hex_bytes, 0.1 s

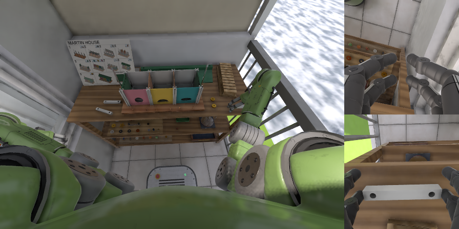R 443 628 414, 0 100 1, -100 0 -5, 115, tips 19 -66 147, 18 66 147, -18 67 146, -18 -66 147. L -595 610 165, 0 100 0, -96 0 -29, 13, tips 19 14 146, 18 -15 146, -18 -14 146, -18 15 147. Base. Camera 672, 0 86 50, 100 0 0

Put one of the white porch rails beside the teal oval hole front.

7F789D7BC80080080016B8008008008008008008007F2803800800800800800800800800800E53800800800800800800800800800800800800800800800
